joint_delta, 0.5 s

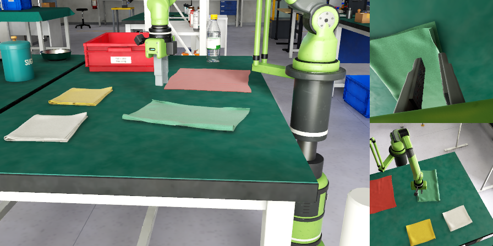R joints 40 43 93 -14 52 8, 346 -288 64, 0 0 -100, -88 -48 0, 24. Camera 1014 595 340, -61 -72 -34, -76 65 -1

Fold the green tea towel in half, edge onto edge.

R511580451510458502500
